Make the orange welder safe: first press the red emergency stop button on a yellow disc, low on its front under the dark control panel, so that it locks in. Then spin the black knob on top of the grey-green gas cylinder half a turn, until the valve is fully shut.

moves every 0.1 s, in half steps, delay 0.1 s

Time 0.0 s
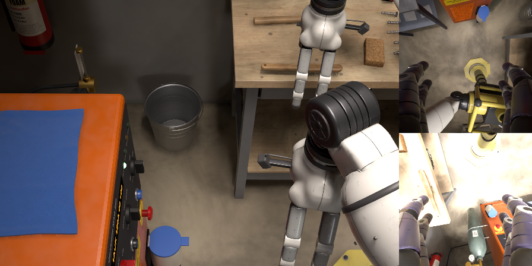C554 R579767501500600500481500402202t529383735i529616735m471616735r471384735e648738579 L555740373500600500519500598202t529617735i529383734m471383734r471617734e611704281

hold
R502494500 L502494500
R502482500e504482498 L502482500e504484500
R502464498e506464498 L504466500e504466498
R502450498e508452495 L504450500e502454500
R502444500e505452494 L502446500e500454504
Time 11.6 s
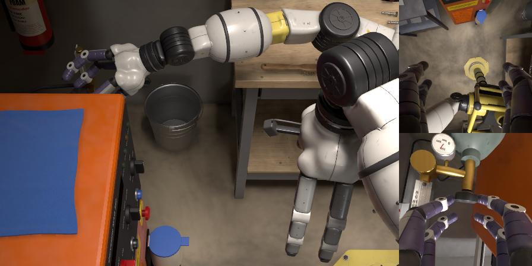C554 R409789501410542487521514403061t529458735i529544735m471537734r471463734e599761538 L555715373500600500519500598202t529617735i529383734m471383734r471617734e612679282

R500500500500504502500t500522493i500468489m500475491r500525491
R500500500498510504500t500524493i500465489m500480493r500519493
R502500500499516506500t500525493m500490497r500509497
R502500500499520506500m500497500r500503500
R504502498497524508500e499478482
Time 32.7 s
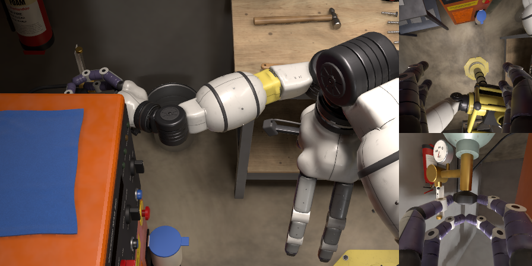C554 R410789501415516550450506413062t529456736i529543734m471513727r471487726e591775504 L555715373500600500519500598202t529617735i529383734m471383734r471617734e611680282

Rt500481499i500523500m500538506r500463506
Rt501488499i500519500m500536506r500464506
Rt501495499i500508500m500526504r500474504
Ri500497500m500512502r500487502
Rm500506501
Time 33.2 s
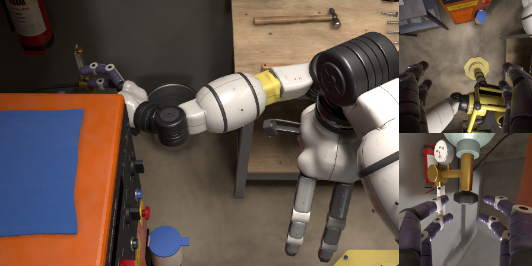C554 R410789501415515551449506414096t530441734i529563734m471553733r471447733e591775503 L555715373500600500519500598202t529617735i529383734m471383734r471617734e611680282

Rm500503501r500497501
hold
R504496498500496500500
R514490497500492498500
R528480498500486496500
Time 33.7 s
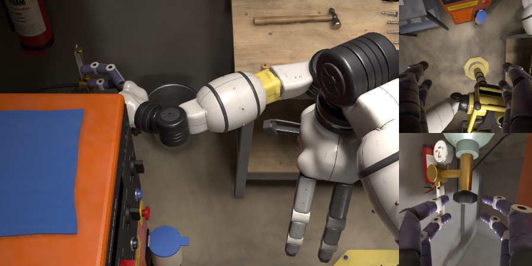C554 R411788501414515549451506413092t530442734i529559734m471557735r471443734e591775505 L555715373500600500519500598202t529617735i529383734m471383734r471617734e611680282

R542474495499478492500
R556466495499474490500
R572458496499472488500
R582454493497472488500
R584456493497474488500
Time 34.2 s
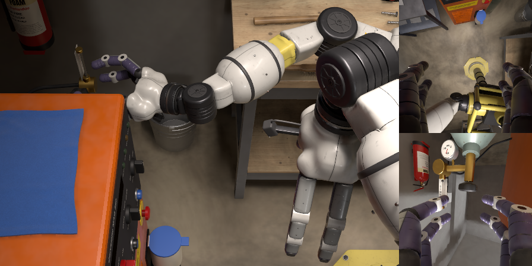C554 R426780498407520532469509405092t530442734i529559734m471558735r471443734e598763536 L555715373500600501519499598202t529617735i529383734m471383734r471617734e611680281

R574462494499478488500
R558472495499484490500
R540480497497490492500e527476540
R520492496e513486517
R504498498500498498500e504494504
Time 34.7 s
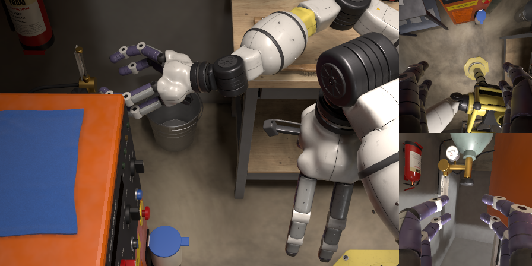C554 R442772496405527518484510402092t530442734i529559734m471558735r471443734e610755558 L555715373500600500519500598202t529617735i529383734m471383734r471617734e611680281

hold
hold
hold
hold
hold
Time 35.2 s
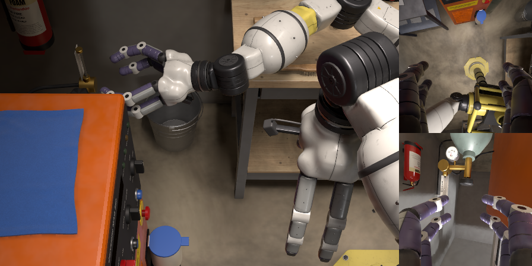C554 R442772496405527518485510402092t530442734i529559734m471558735r471443734e610754559 L555715373500600500519500598202t529617735i529383734m471383734r471617734e611680282

hold
R500500498
hold
hold
hold
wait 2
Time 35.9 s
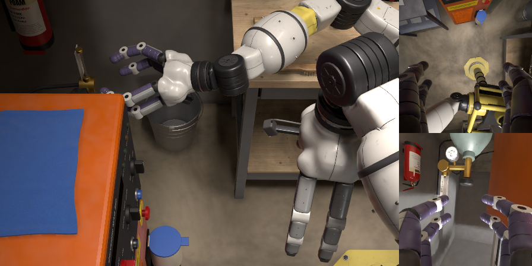C554 R442772496405527518485510402092t530442734i529559734m471558735r471443734e610754559 L555715373500600500519500598202t529617735i529383734m471383734r471617734e611680282

hold
hold
hold
hold
hold
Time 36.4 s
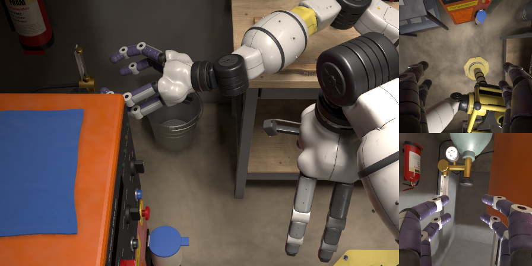C554 R442772496405527518485510402092t530442734i529559734m471558735r471443734e610754559 L555715373500600500519500598202t529617735i529383734m471383734r471617734e611680282

done
